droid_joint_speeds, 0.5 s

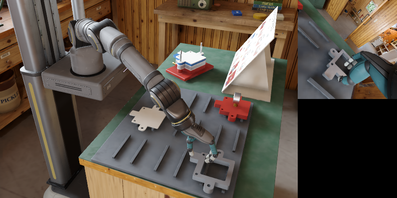R joints 43 67 18 42 8 43 -43, 617 -314 63, -1 0 -100, 100 -2 -1, 34, tips 13 16 104, 18 62 105, 3 63 105. Torso joints 579. Base. Camera 712 -936 657, -31 78 -55, 93 37 -1

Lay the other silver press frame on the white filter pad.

[-0.02, 0.15, 0.00, -0.14, 0.00, -0.01, -0.03, 0.58, 0.000, 0.000, 0.000, 0.000, 0.000, 0.000, 0.000, 0.000, 0.000, 0.000, 0.000, 0.000, 0.000]
